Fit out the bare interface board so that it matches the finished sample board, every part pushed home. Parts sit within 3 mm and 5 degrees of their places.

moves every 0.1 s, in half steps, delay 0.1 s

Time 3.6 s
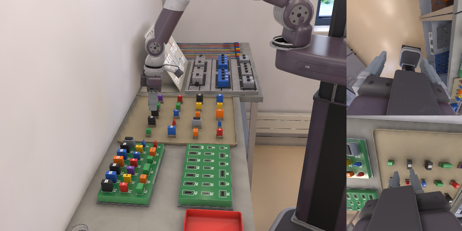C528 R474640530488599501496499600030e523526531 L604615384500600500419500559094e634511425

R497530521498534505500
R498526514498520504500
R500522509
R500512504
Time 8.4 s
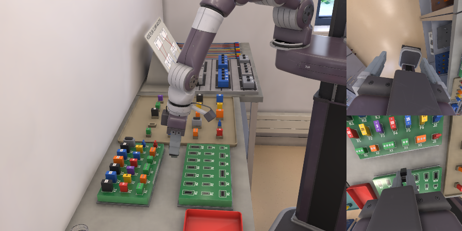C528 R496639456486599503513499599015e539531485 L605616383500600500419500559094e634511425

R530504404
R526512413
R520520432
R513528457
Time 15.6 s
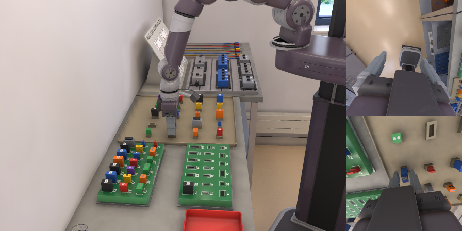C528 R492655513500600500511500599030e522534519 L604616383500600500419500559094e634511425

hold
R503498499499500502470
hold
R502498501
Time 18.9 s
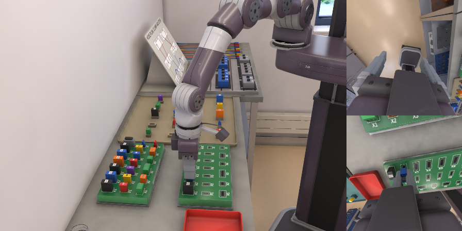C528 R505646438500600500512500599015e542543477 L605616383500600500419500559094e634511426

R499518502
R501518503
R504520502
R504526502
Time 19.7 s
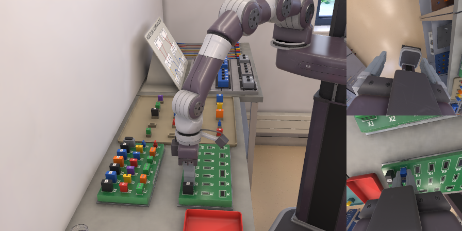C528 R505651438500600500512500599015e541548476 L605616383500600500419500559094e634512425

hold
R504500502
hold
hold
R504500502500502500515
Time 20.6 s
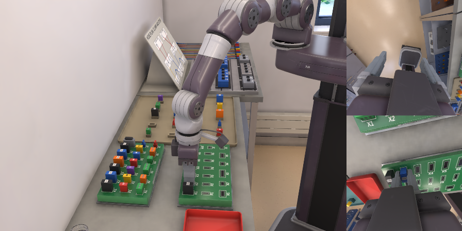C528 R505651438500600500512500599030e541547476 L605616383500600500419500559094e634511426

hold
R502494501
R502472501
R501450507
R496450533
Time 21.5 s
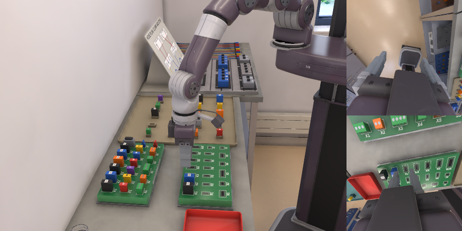C528 R502641452500600500512500599030e538532486 L605616383500600500419500559094e634511426

R476496606
R476498606
R478500602
R477500599
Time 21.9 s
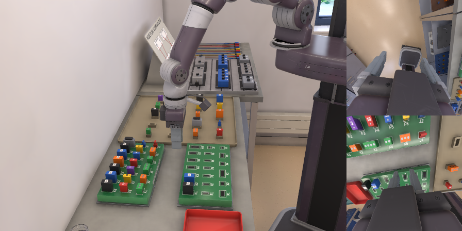C528 R496641474500600499512501599030e532528498 L605616383500600500419500559094e634511425

R476498601
R476496601
R477498604
R475500603
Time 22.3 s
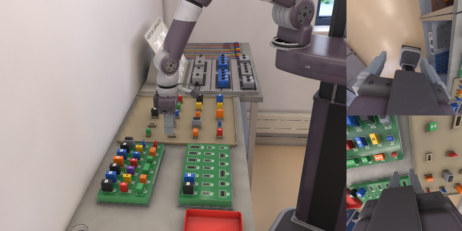C528 R491641493500600499512501599030e528526508 L604616383500600500419500559094e634511425

R475500603
R475500603
R478500602
R478500602
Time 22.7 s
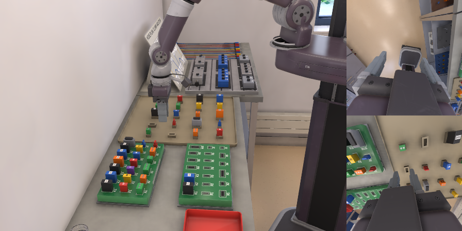C528 R484641518500600499512501599030e524527526 L604616383500600500419500559094e634511425

R476502601
R476504601
R479508600
R484518585
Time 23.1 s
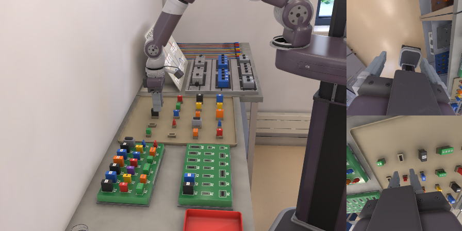C528 R479642537500600499512501599030e522529536 L604616383500600500419500559094e634511425

R490526561
R494522532
R497514512
R501506503
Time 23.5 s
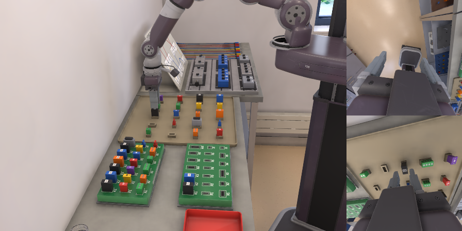C528 R476647550500600500512500599030e520537544 L604616384500600500419500559094e634511425

hold
hold
hold
R502516501
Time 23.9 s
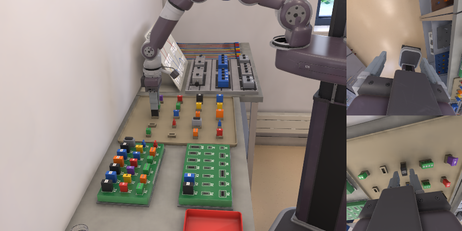C528 R476648551500600500512500599030e520537544 L604616383500600500419500559094e634511425

R502532501
R500534500
R502524501
R503510499
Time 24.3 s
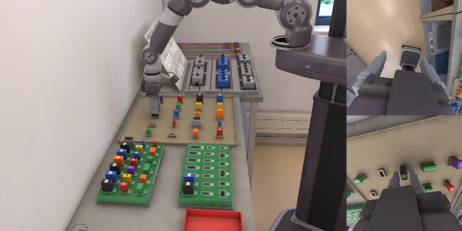C528 R475653551500600500512500599030e519542545 L604616383500600500419500559094e634511425

hold
hold
hold
R502498501500500500470
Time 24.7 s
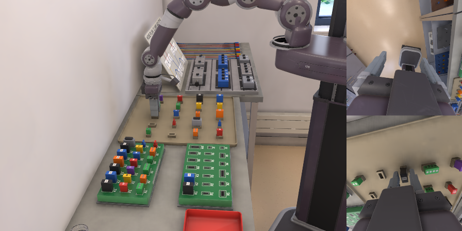C528 R476655550500600500512500599030e519543544 L604616383500600500419500559094e634511425

hold
hold
hold
R504494500
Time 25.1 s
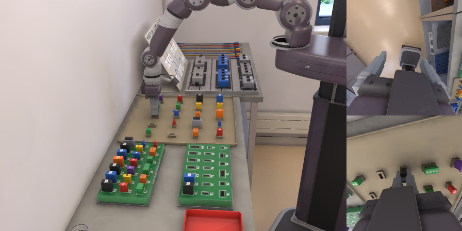C528 R475655551500600500512500599015e519543544 L604616383500600500419500559094e634511425

R504480500
R503460499
R506438492
R511426476
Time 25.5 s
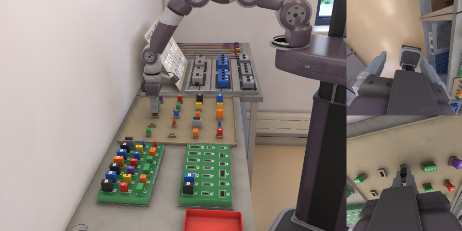C528 R476649550500600500512500599015e520536544 L604616383500600500419500559094e634511425

R519440443
R526462413
R530480399
R532492396
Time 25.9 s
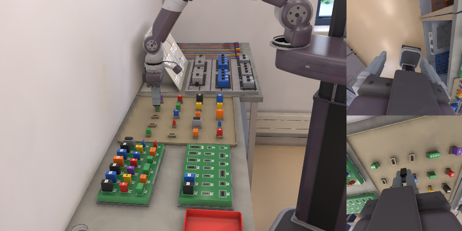C528 R479639539500600501512499599015e523527537 L605616383500600500419500559094e634511425

R532498394
R532498394
R532496396
R533498392
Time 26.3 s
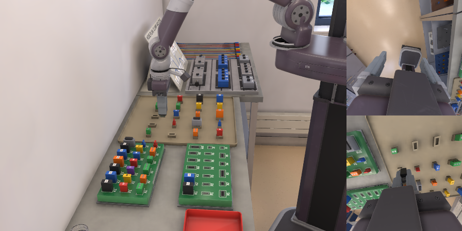C528 R486638517500600501512499599015e526524523 L604616383500600500419500559094e634511425

R533498392
R531498393
R531498393
R531498393
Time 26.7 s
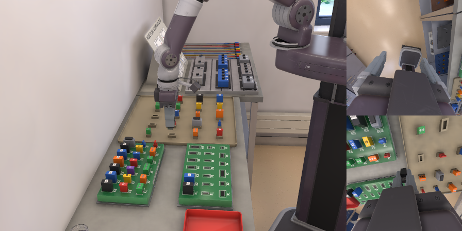C528 R493638491500600501512499599015e531524504 L604616383500600500419500559094e634511425

R530498395
R531500391
R533502392
R534506395
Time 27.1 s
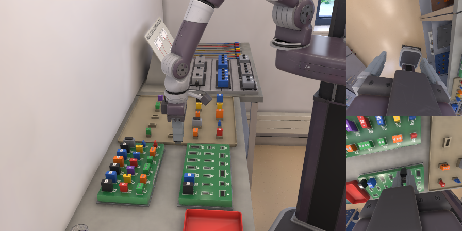C528 R499638471500600501512499599015e535526494 L604616383500600500419500559094e634511426

R529514406
R525524421
R516532450
R511536476
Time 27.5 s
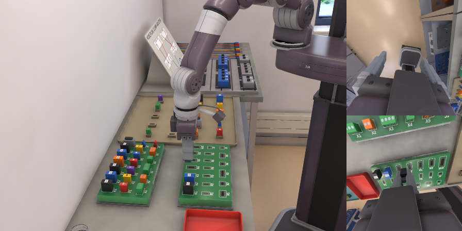C528 R505641451500600501512499599015e540533483 L605616383500600500419500559094e634511426

R506524492
R503512499
hold
hold
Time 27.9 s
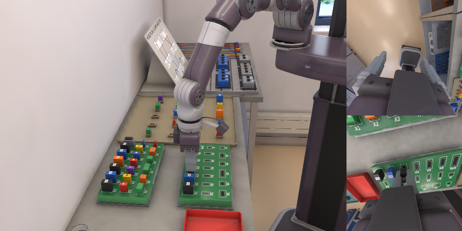C528 R507647447500600500512500599015e541538480 L605616383500600500419500559094e634511426

R502498501
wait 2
R501502503
R498506504
R498512504
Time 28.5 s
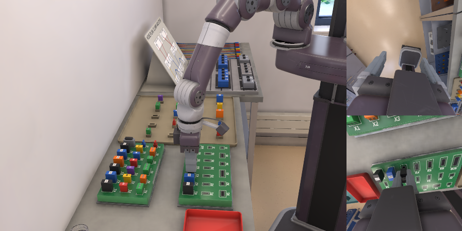C528 R507648447500600500512500599015e541539480 L605616383500600500419500559094e634511426

R501518503
R504520502
R504522502
R504520502500498500500
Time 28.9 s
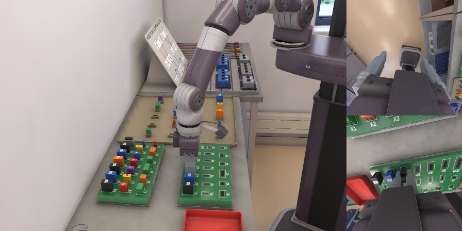C528 R506650447500600500512500599015e540541480 L605615383500600500419500559094e634511426

hold
R504508502
R504502502500500500500
R504500502
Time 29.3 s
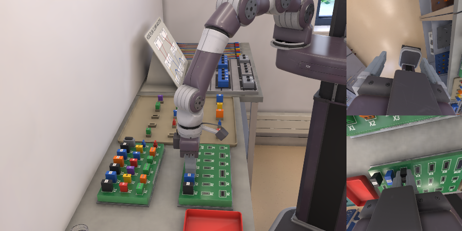C528 R506651447500600500512500599015e540542480 L605616383500600500419500559094e634511425

hold
hold
R504500502500500500515
hold
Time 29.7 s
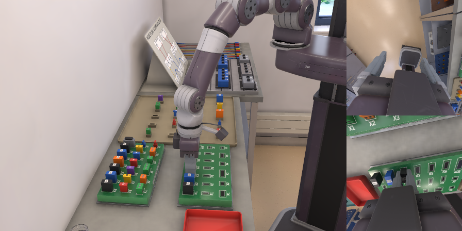C528 R506651447500600500512500599015e540542480 L605616383500600500419500559094e634511426

hold
hold
R501482503
R499454502
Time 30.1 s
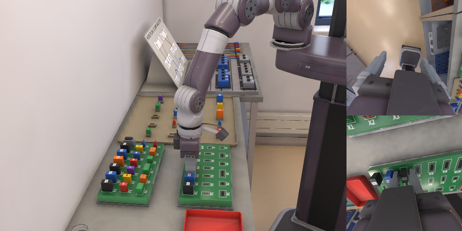C528 R507652447500600500512500599030e540542480 L605616383500600500419500559094e634511426

R506446520
R520458553
R529474581e499438532 Le499506497
R535488597
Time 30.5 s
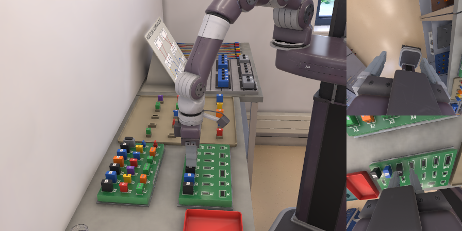C528 R509642455500600500512500599030e541528485 L605616383500600500419500559094e634511426

R538496605
R539498608
R541496608
R541496608
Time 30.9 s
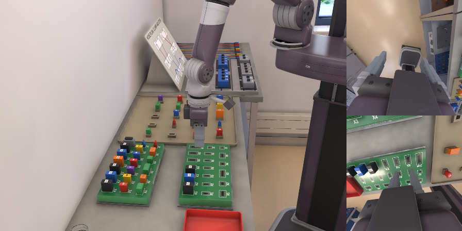C528 R515641474500600500512500599030e540521493 L605616383500600500419500559094e634511426

R541496608
R541498608
R540502606
R541502604e476492564 Le498504499
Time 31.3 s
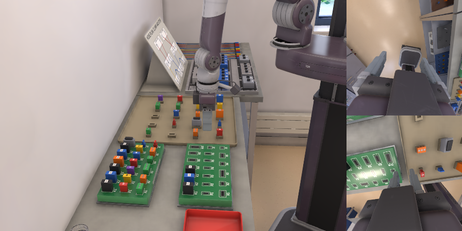C528 R523641497500600500512500599030e538516505 L605616383500600500419500559094e634512426

R540502606e477496571
R537500607e484498585 Le500504500
R537502609
R538506609
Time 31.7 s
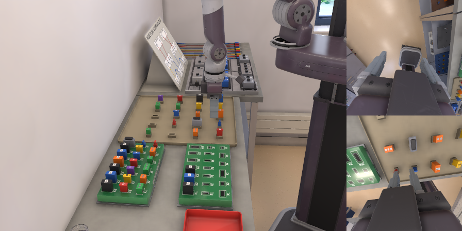C528 R532641523500600499512501599030e533514527 L604616383500600500419500559094e635512426

R535514597
R527524576
R518528548
R510520522
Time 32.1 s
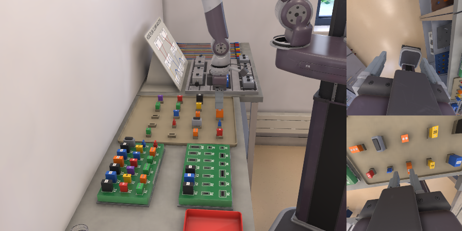C528 R538646542500600499512501599030e532520544 L605615384500600500419500559094e635512426

R506510507
R504504502
hold
hold
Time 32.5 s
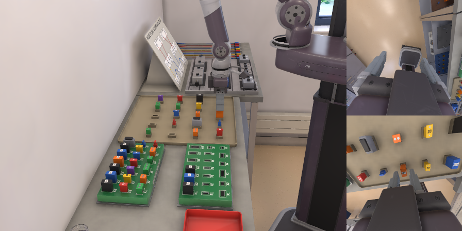C528 R539648543500600500512500599030e531521545 L604616383500600500419500559094e634512426

hold
R502516501
R502532501
R503532499
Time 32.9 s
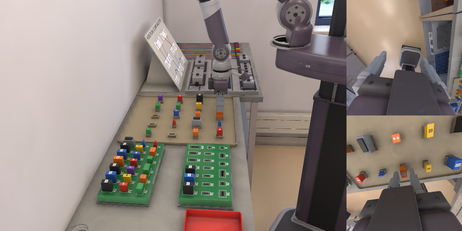C528 R539651543500600500512500599030e530523545 L605616383500600500419500559094e634512426

R503522499
R503510499
hold
hold
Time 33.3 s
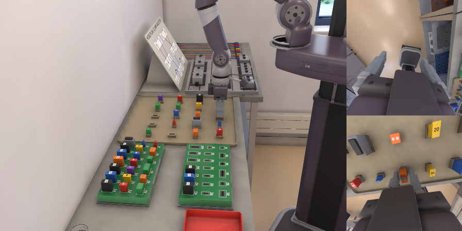C528 R538655543500600500512500599030e528529545 L604616383500600500419500559094e634512426

R504498502499500502470
hold
R502498501500500500500
hold
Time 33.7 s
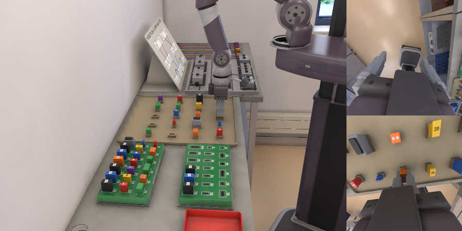C528 R539655543500600500512500599015e528529546 L604616383500600500419500559094e635512426

R502496501
R502480501
R501460498
R498440490
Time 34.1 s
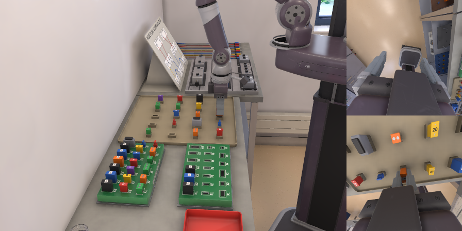C528 R538652543500600500512500599015e528527545 L604616383500600500419500559094e635512426

R495428478
R482438448
R471460419
R465482403
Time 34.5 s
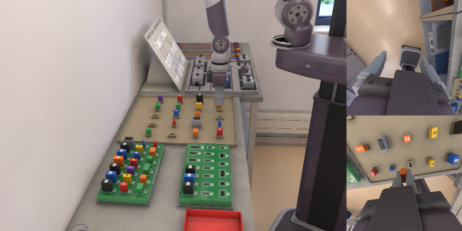C528 R536639535500600501512499599015e534513537 L605615384500600500419500559094e634512426

R465494398
R467498402
R466496406
R462496404e519508434 Le500500500
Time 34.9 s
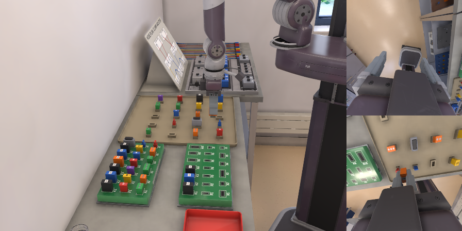C528 R528638511500600500512500599015e536512514 L604616383500600500419500559094e635512426

R461496401
R463498398
R465500398
R465498398
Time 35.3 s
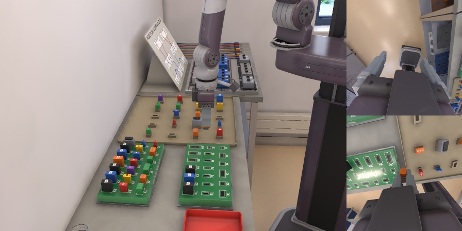C528 R520638492500600501512499599015e539514504 L605616383500600500419500559094e635512426

R465498398
R466500401
R466504406
R468514415
